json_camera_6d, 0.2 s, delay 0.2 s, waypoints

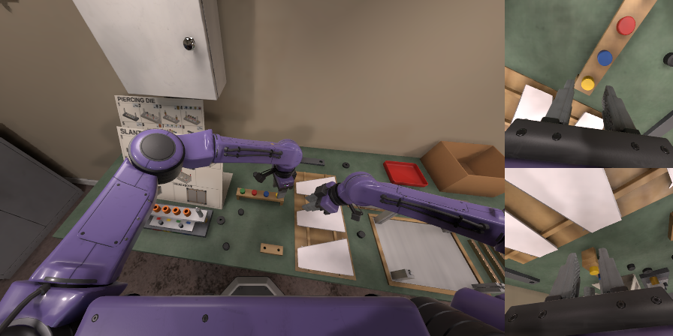R 209 132 634, -42 37 83, -47 69 -55, 30. L 104 87 669, 0 62 78, -21 -77 61, 42. Base. Head 0 52. Camera 676, 0 -62 -79
{"right": {"position": [0.209, 0.132, 0.634], "rotation": [0.774, 0.622, 0.121, -0.471, 0.692, -0.548], "gripper": 0.030}, "left": {"position": [0.104, 0.087, 0.669], "rotation": [-0.977, 0.164, -0.133, -0.211, -0.767, 0.606], "gripper": 0.042}, "base": [0.000, 0.000, 0.000], "head": [0.001, 0.906]}

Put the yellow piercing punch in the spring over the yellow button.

{"right": {"position": [0.209, 0.133, 0.634], "rotation": [0.776, 0.622, 0.104, -0.480, 0.689, -0.542], "gripper": 0.030}, "left": {"position": [0.108, 0.086, 0.672], "rotation": [-0.979, 0.158, -0.126, -0.202, -0.773, 0.602], "gripper": 0.042}, "base": [0.000, 0.000, 0.000], "head": [0.002, 0.906]}
